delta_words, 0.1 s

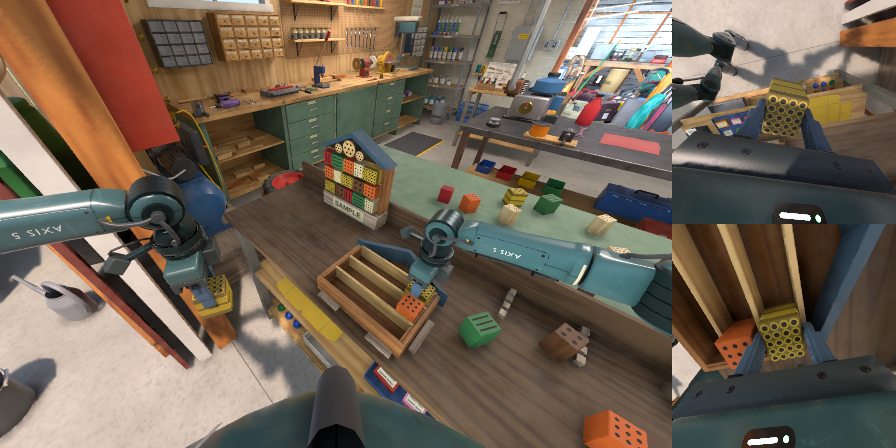R 219 517 359, 0 100 0, 70 0 71, 52. L -250 397 273, 0 100 1, -35 -1 94, 47. Base. Head 0 40. Camera 586, 0 64 77, 100 0 0

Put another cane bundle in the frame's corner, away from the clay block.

R down 2 tipaway 0 open 10 L right 38 down 3 away 18 cw 9 close 10 B500500500
